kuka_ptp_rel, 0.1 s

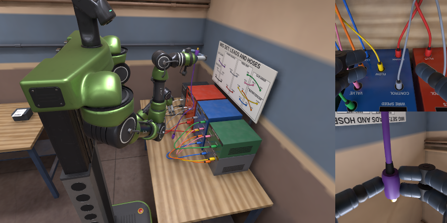R joints -55 45 129 -50 -88 -87, 498 188 803, 71 71 -4, -71 71 0, 14, tips 0 -16 128, 12 16 130, -12 16 130. L joints 28 -3 125 -21 -83 -125, 462 432 281, 34 -6 -94, 17 99 0, 60, tips 0 39 138, 12 -38 139, -12 -38 139. Torso joints 754. Base. Camera 143 -664 1061, 20 80 -56, 98 -22 4

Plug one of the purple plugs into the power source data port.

R: PTP_REL {A1 -0.89, A2 -0.06, A3 -1.30, A4 -0.30, A5 0.84, A6 1.09}
R: GRIP(0.3)
L: GRIP(60.3)
